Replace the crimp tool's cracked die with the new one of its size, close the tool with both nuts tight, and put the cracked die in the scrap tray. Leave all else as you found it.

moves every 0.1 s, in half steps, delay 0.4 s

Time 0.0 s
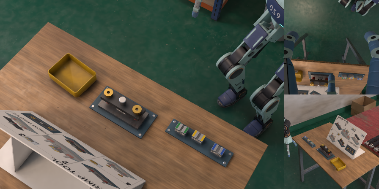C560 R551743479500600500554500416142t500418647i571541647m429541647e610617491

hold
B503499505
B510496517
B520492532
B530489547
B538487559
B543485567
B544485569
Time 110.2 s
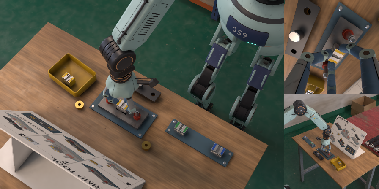C560 R489783408506600499443503418023t500494645i524513646m477513646e537657441

R494498499
R494500499
R498502499500500504500
R500504500496500510500
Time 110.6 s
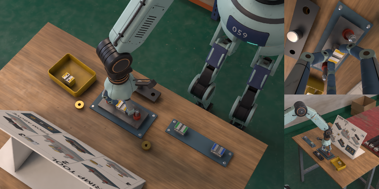C560 R489784408507600500443504418023t500494645i524513646m477512646e535659440

R503506499495500511500
R504508500497500512500
R504510500496500510500m515496494
R503508499
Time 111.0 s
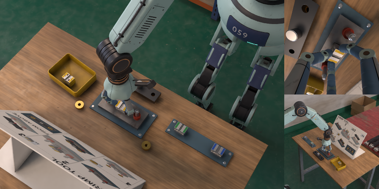C560 R488785408506600500443503418023t500494645i524513646m477512646e535660440

R502506501
R502506501t500503498i489497496m511497496
Rt500501500i496499499m504499499
Rt500499500i501500500m499500500
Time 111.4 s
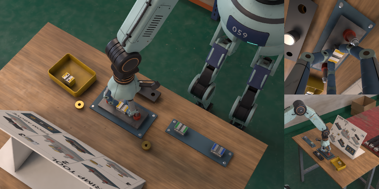C560 R489787408498600497443497418023t500494645i524513646m477512646e537657440

Rt500497500i503502500m497501500
Rt500495500i504502500m496502500
Rt500481501i506504500m494504500
Ri503503500m494504500
Rt500487501i499500501m494504501
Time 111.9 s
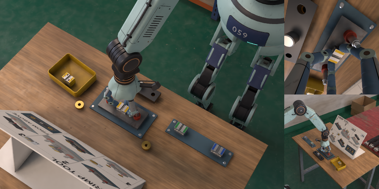C560 R489787408498600497443496418026t500493645i525513646m476513646e537658440

Ri496498501m497502501
R500492500i494497500
R498484499t500496500i497499500m503498500
R498476499503500499500m504497500
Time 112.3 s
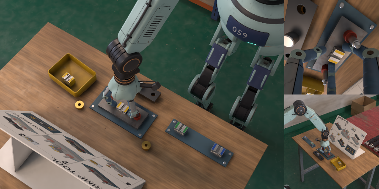C560 R489788408498600497443496418045t500476646i530517646m470517646e537658440

R500470500m505497500
R500466500504500498500m502499500
R500466500504502498500t500504499i495497498m504498498
R500478500t500500501i500499500m502499500
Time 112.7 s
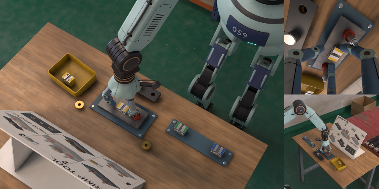C560 R489785408498600497443497418045t500473646i525514647m470518647e537657441

Ri501500500
Rt500498501
hold
R500498500501496498500t500500499i500501500
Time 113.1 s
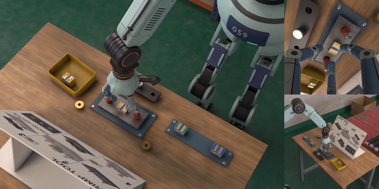C560 R489778408499600499442499418040t500472646i523514646m474515646e539653442

R504486505501476498500
R509472515500454500500t500502500m501499500
R525472536500430500500t500505499i495497499m505497498
R540482557502414501500t500499500i500499500m501500500
R542496566502410501500t500503499i495497499m505497499
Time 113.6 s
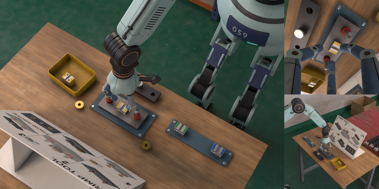C560 R489778408500600500443500418042t500471647i525514646m475515647e540652442

R538510561501414498500t500499501i501500501m499500501
R526522542501430498500
R515526521500450500500
R506518509500474500500m499501500
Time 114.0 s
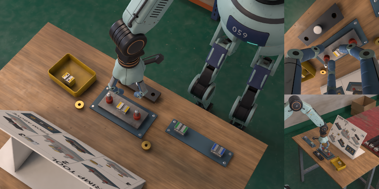C560 R494773415499600500489500401036t500474646i523513646m477513646e543645446

R502506501501492498500
hold
hold
R500514500
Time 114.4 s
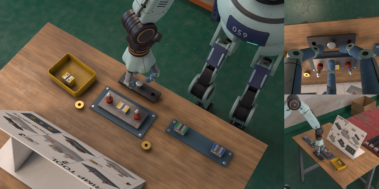C560 R500776425500600500540500408037t500473647i523513647m477513647e544642449

R502528501
R501530503
R499526502
R499524502
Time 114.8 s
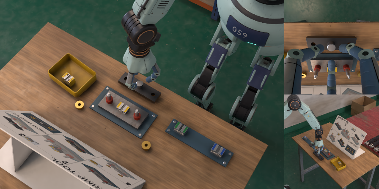C560 R500777425500600500543500410038t500473647i523513647m477514646e544643449

R500522500
R500514500499500502500
hold
hold
